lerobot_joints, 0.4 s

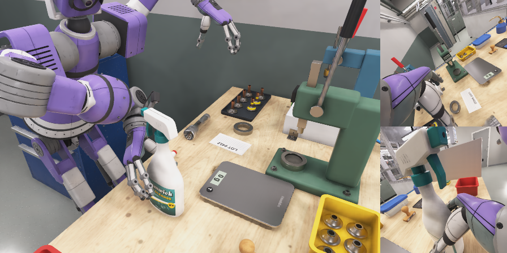R joints -52 147 56 128 -136 106 19, 506 -180 93, 72 6 -69, 8 -100 0, 96, tips 15 -12 123, 21 106 124, 4 106 125, -13 107 122. L joints 10 133 39 120 103 -60 58, 456 192 313, 0 0 -100, -100 0 0, 96, tips 15 12 123, 21 -106 124, 4 -106 125, -13 -107 122. Torso joints 443. Camera 830 -588 555, -44 73 -52, 86 51 0
{"right_j1.pos": -52.5, "right_j2.pos": 146.7, "right_j3.pos": 56.2, "right_j4.pos": 127.9, "right_j5.pos": -136.1, "right_j6.pos": 105.5, "right_j7.pos": 19.4, "right_grip.pos": 100, "right_thumb_x.pos": 15.0, "right_thumb_y.pos": -12.1, "right_thumb_z.pos": 123.1, "right_index_x.pos": 21.1, "right_index_y.pos": 105.7, "right_index_z.pos": 124.2, "right_middle_x.pos": 4.0, "right_middle_y.pos": 106.4, "right_middle_z.pos": 125.3, "right_ring_x.pos": -12.5, "right_ring_y.pos": 106.7, "right_ring_z.pos": 121.6, "left_j1.pos": 9.5, "left_j2.pos": 133.3, "left_j3.pos": 39.1, "left_j4.pos": 119.6, "left_j5.pos": 103.5, "left_j6.pos": -60.3, "left_j7.pos": 57.9, "left_grip.pos": 100, "left_thumb_x.pos": 15.0, "left_thumb_y.pos": 12.0, "left_thumb_z.pos": 123.1, "left_index_x.pos": 21.1, "left_index_y.pos": -105.6, "left_index_z.pos": 124.2, "left_middle_x.pos": 4.0, "left_middle_y.pos": -106.2, "left_middle_z.pos": 125.3, "left_ring_x.pos": -12.6, "left_ring_y.pos": -106.9, "left_ring_z.pos": 121.5, "t1.pos": 443.4}

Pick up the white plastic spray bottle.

{"right_j1.pos": -52.6, "right_j2.pos": 146.7, "right_j3.pos": 56.1, "right_j4.pos": 128.0, "right_j5.pos": -136.3, "right_j6.pos": 105.5, "right_j7.pos": 19.6, "right_grip.pos": 84, "right_thumb_x.pos": 15.0, "right_thumb_y.pos": 0.5, "right_thumb_z.pos": 124.2, "right_index_x.pos": 21.1, "right_index_y.pos": 94.0, "right_index_z.pos": 125.5, "right_middle_x.pos": 4.0, "right_middle_y.pos": 93.6, "right_middle_z.pos": 125.3, "right_ring_x.pos": -12.5, "right_ring_y.pos": 93.8, "right_ring_z.pos": 121.7, "left_j1.pos": 9.4, "left_j2.pos": 133.3, "left_j3.pos": 39.1, "left_j4.pos": 119.6, "left_j5.pos": 103.4, "left_j6.pos": -60.2, "left_j7.pos": 57.9, "left_grip.pos": 100, "left_thumb_x.pos": 15.0, "left_thumb_y.pos": 12.0, "left_thumb_z.pos": 123.1, "left_index_x.pos": 21.1, "left_index_y.pos": -105.6, "left_index_z.pos": 124.2, "left_middle_x.pos": 4.0, "left_middle_y.pos": -106.2, "left_middle_z.pos": 125.3, "left_ring_x.pos": -12.6, "left_ring_y.pos": -106.9, "left_ring_z.pos": 121.5, "t1.pos": 443.5}
